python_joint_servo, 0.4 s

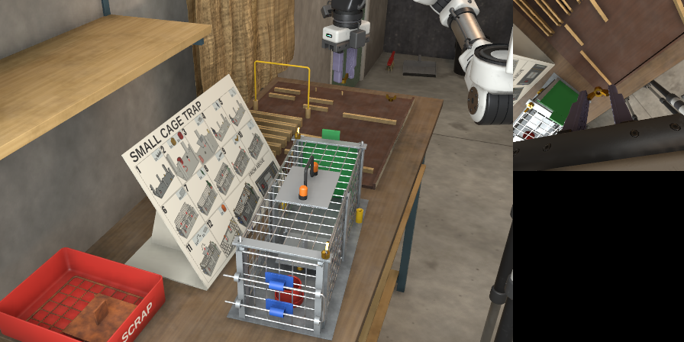R joints 66 112 -61 120 -56 101 -90, 584 9 250, 0 0 -100, -46 -89 0, 31. Torso joints 573. Base. Camera 265 1237 732, 35 -78 -51, -92 -40 -2
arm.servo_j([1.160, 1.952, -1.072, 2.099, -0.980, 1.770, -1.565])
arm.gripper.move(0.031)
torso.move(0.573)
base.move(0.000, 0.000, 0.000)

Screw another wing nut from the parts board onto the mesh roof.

arm.servo_j([0.883, 2.003, -1.112, 2.057, -0.966, 1.728, -1.583])
arm.gripper.move(0.000)
